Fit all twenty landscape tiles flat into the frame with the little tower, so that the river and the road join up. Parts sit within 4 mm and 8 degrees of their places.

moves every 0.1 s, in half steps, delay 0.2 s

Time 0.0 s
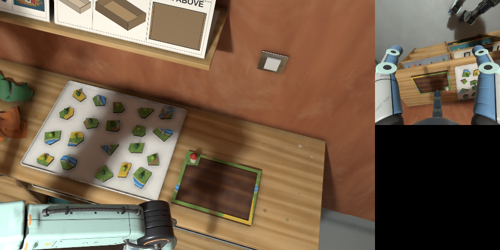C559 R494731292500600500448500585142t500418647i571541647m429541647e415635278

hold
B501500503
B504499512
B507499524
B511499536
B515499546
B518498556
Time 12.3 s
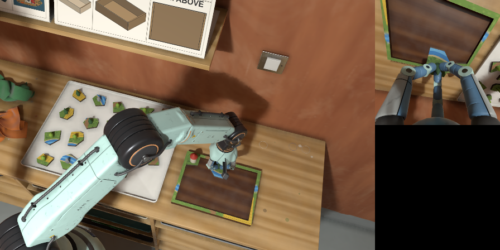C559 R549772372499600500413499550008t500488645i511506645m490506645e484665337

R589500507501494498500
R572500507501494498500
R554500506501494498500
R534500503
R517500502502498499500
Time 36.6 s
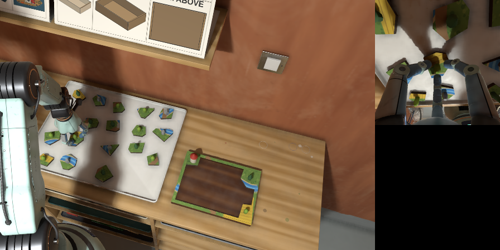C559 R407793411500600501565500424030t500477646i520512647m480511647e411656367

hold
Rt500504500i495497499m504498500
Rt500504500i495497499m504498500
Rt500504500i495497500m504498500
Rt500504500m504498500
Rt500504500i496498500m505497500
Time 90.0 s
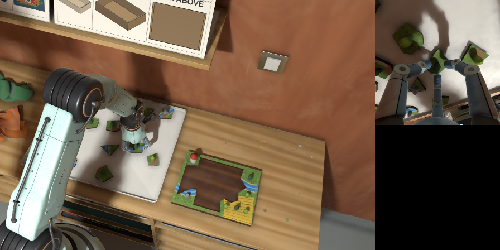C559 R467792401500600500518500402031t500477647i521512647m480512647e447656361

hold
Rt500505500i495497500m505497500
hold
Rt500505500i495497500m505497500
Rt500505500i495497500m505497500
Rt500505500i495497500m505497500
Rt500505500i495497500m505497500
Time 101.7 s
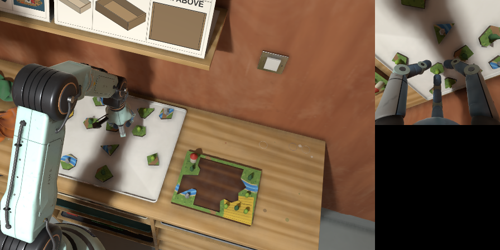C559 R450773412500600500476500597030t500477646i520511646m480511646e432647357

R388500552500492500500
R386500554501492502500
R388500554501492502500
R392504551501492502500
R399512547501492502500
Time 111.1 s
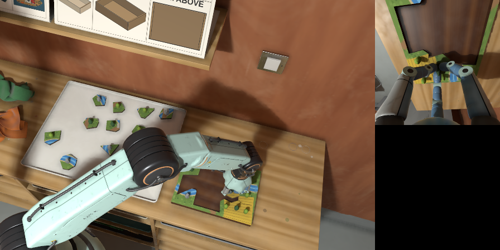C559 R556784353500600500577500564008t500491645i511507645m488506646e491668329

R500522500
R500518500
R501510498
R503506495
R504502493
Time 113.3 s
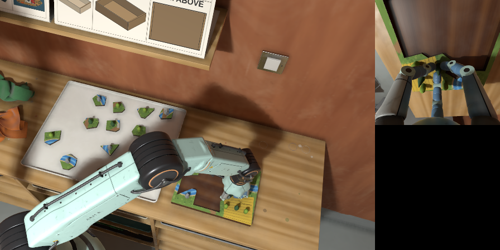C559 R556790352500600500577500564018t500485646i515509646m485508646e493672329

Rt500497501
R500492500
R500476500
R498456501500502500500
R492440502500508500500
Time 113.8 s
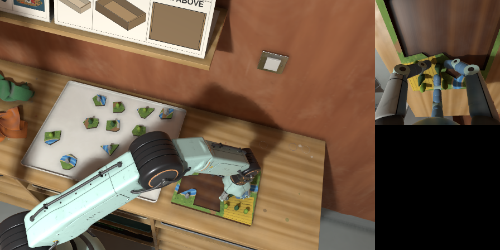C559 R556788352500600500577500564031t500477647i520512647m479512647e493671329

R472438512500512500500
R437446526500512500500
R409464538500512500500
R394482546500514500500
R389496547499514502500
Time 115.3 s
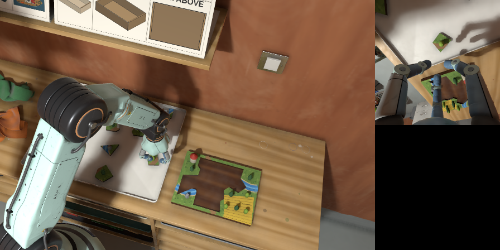C559 R483774383501600500594499534030t500477647i520512647m479512647e450641343

R387500548501514502500
R392506544501514502500
R403516541501512502500
R418526535501512502500
R437534528501512502500
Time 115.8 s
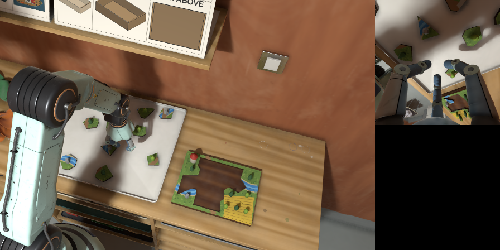C559 R454775396501600500598500522030t500477647i520512647m479512647e436641350

R456532520500512500500
R470526512502512499500
R483514507502508501500
hold
hold
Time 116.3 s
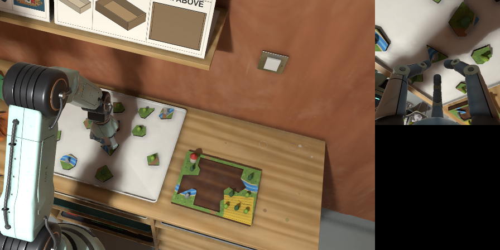C559 R442782401500600500599500512030t500477647i520512647m479511647e431646356

R500500500
hold
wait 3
R499516498
R497534497
R497542497
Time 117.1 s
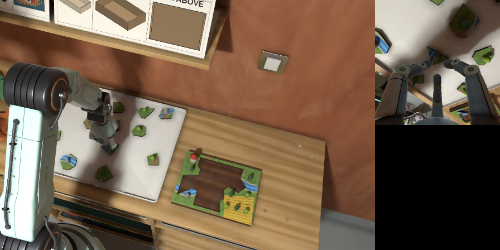C559 R442783401500600500599500511030t500477647i520512647m479511647e431647357

R499542498
R500534500
R500526500
hold
R500504500
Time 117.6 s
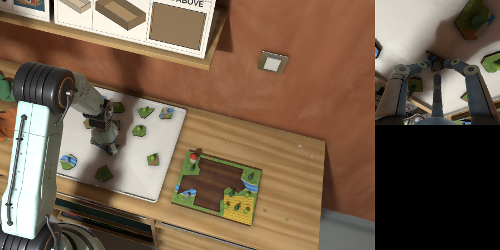C559 R442793400500600500599500512030t500477647i520512647m479511647e433653363

R500500500
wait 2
Rt500505500i495497500m505497500
hold
Rt500505500i495497500m505497500
Rt500505500i495497500m505497500
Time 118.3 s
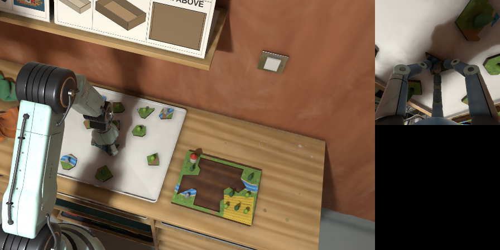C559 R442794400500600500599500512026t500480647i518511647m482510647e433653363

Rt500505500i495497500m505497500
Rt500505500i495497500m505497500
Rt500504498i494497497m506497497
Rt500511494i484491490m515492490
Rt500519488i476486482m524487482
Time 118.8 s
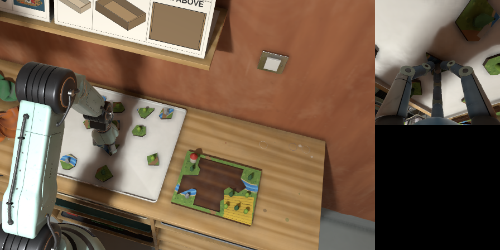C559 R442794400500600500599500512014t500485647i513508648m487507648e433653363

Rt500521488i474484480m526485481
Rt500515492i480488487m519489488
Rt500514493i481489488m518490489
hold
hold
R500484500500488500500
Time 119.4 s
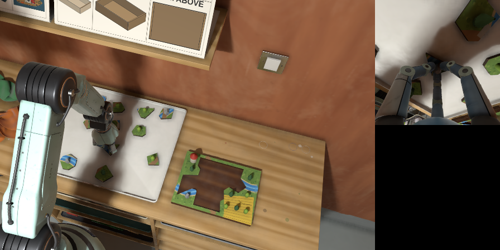C559 R442794400500600500599500512012t500486646i512507647m488506646e433653363

R500466500500476500500
R500448500500472500500
R503434497498470501500
R523430487498472501500
R549436474500472500500t500515492i480488487m520490488
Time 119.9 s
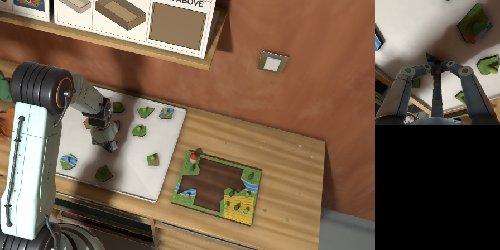C559 R442785400500600500596500528012t500486646i512507647m488506646e431646357

R570458462500472500500t500517490i478486484m522488485
R581480457500470500500t500519489i475485482m524487483
R587494455498470499500t500520488i474484480m525487482
R589500453498472499500
R589502453500472500500
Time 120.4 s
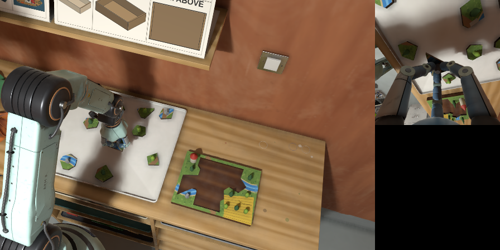C559 R458774391500600501585500553011t500486646i512507647m488506646e439639346

R587502453500472500500
R589500453499470498500
R589500453499470498500
R589500453499470498500
R589502453499470498500
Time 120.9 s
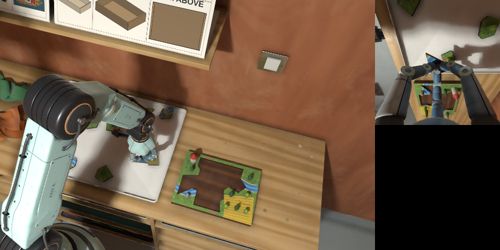C559 R482774378500600500567500574011t500487646i512507647m488506646e451640340

R587502453499472498500
R585500454498472499500
R572500461498470499500
R560500469499472498500
R541502476499476498500
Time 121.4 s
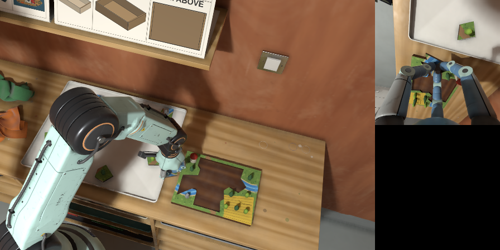C559 R505774365500600500544500590011t500487646i512507647m488506646e463643334

R527500486499478498500
R515500494t500514493i481487487m519491489
Rt500513493i481488487m518492489
R500500500500500500500
hold
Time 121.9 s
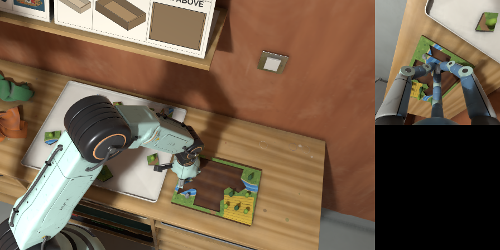C559 R514774361500600500528500596011t500486646i513507647m488506646e466644332

hold
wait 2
R503518503500502500500
R506536507
R505552505500504500500
R501556502
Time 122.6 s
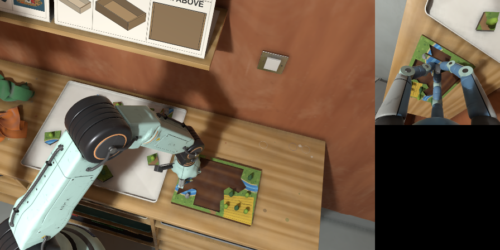C559 R514777361500600500528500596012t500486646i513507647m488506646e468647334

R501550502
R501538502t500515492i479487485m519491488
R500528500
R499520498
R498512499i479487486
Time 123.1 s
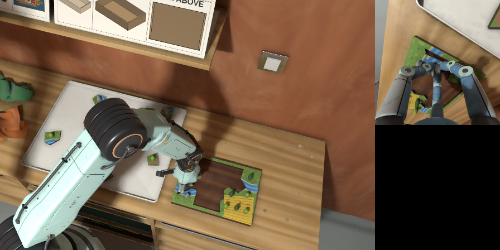C559 R514789362500600500530500595012t500486646i513507647m488506646e474654338

R495504497
R495502497
R497500497
R497504497
R499506498
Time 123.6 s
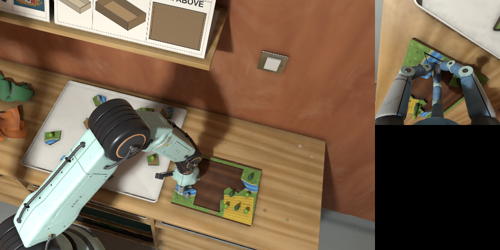C559 R514791361500600500530500595011t500486646i513507647m488506646e474655338

hold
hold
hold
hold
hold
R500502500
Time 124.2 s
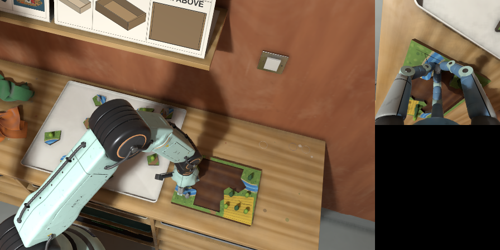C559 R514792361500600500530500595011t500486646i513507647m488506646e475655338

R500504500
hold
Rt500517491i476486484m521490487
Rt500519489i474485481m524488484
Rt500520489i473485480m525488483
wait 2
Rt500510495i486492492m513493493
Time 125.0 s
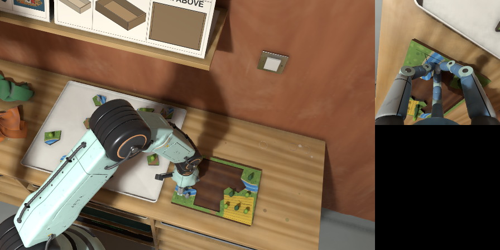C559 R514792361500600500530500595011t500487646i512507646m488506646e475655338

Rt500499500i500499500m501500500
Rt500498500i502501500m498501500
R498504501t500496500i503502500m497502500
Rt500493500i507504500m493504500
Rt500492500i508505500m492505500
Rt500492500i508505500m492505500
Rt500493501i506504501m494504501
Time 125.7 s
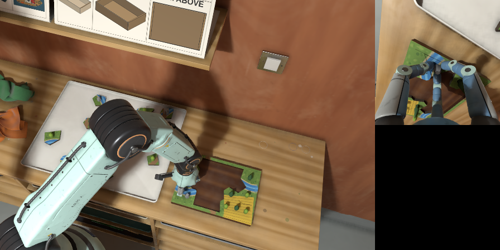C559 R513792361500600500530500595024t500479646i518510646m482509646e475655338

R500494500i503502501m496503501
R500476500t500501500i498499500m502500500
R500454500t500510496i488493495m512494495
R497432503t500517493i480488490m520488490
R481428520t500501500i498499500m501499500
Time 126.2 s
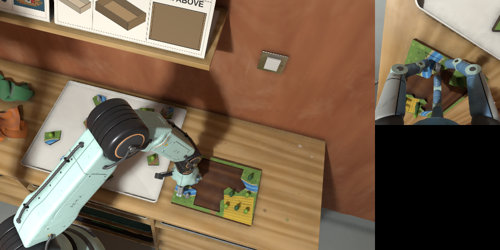C559 R513787361500600500530500595028t500477645i519511645m481511645e472652337

R456436550t500502501i497498500m503498500
R431456573t500491505i511507506m489506506
R418480587i508505504
R412496595t500495502
R412500595m497502501
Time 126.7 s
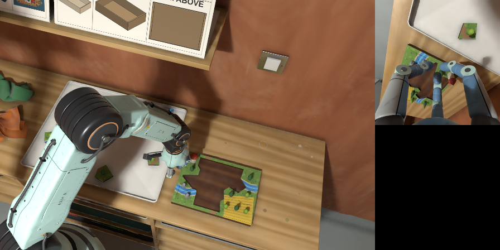C559 R500773375501600500530500595024t500478646i517510646m483509646e459643339

R408500596
R408500596
R410502595
R409502598501498502500
R408502596
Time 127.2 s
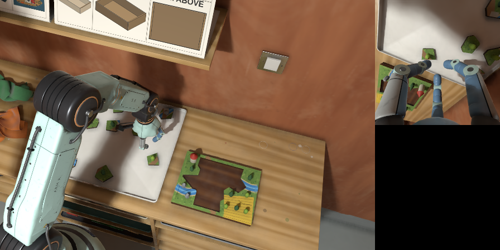C559 R476773402501600499530500595029t500477647i519511647m480511646e446646351

R410502595
R410500595
R410500595
R410502595
R410502595502498499500
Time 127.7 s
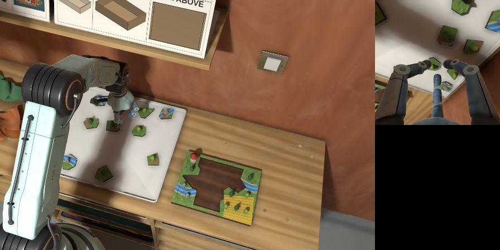C559 R451773428500600499529501596029t500477647i519512647m480511646e434655364

R415506590
R419514584
R433526572
R450536553
R464536537
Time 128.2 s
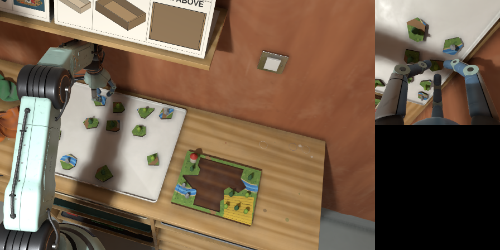C559 R429776452501600499528501596029t500477647i519512647m480511646e423671377

R478528525502498501500
R488516516
hold
hold
hold
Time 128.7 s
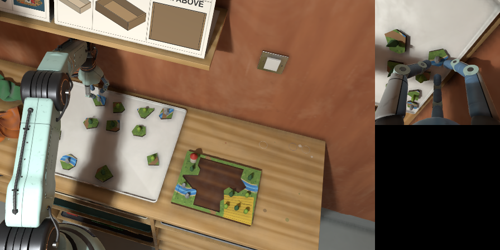C559 R423783458500600500528500596029t500477647i519512647m480511646e420680381

hold
hold
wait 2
R504516499
R508534498
R506544500
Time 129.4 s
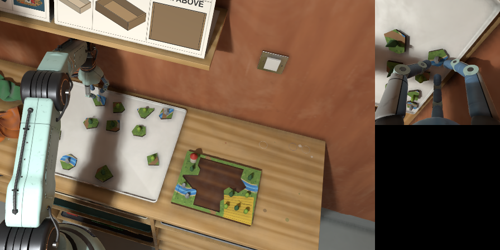C559 R424784458500600500528500596029t500477647i519512647m480511646e420681381

R502542499
R500534500
R500524500
R500512500
hold
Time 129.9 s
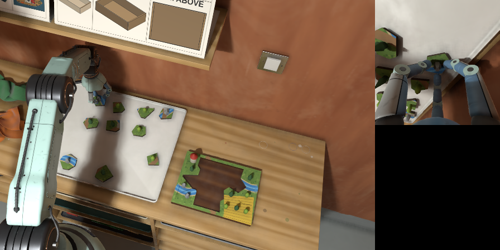C559 R424793458500600500528500596029t500477647i519512647m480511646e421687383

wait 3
Rt500506500i495497500m504498500
hold
Rt500506500i495497500m504498500
Rt500506500i495497500m504497500
Rt500506500i495497500m504498500
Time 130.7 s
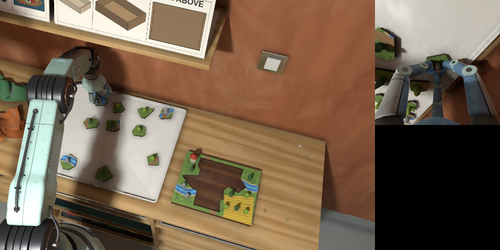C559 R424794458500600500528500596021t500482647i516509647m483510647e421687383

Rt500501499i499499499m504497500
Rt500502499i497498498m502499499
R500502500t500510495i487492493m511494494
Rt500518491i478487487m519489488
Ri480488487
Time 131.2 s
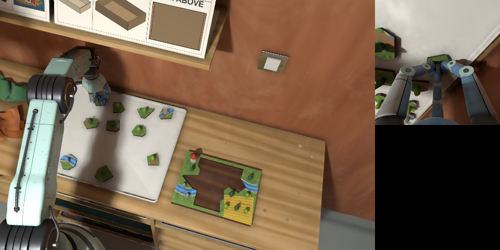C559 R424794458500600500528500596014t500486647i513508647m487508647e420687383

hold
R500492500t500515492
R500476500500496500500
R502454499500492500500i481488488
R502434499500492500500
R516428489498492501500
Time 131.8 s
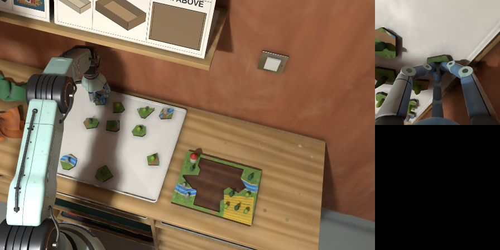C559 R424790458500600500526500597012t500487646i512508647m487507646e421683382

R540428472498492501500
R565448457500492500500t500516491i480487486m520490487
R579474447500492500500
R586492443498492501500t500515492i481488488m518490488
R588498443498492501500t500517491i478487486m520489487
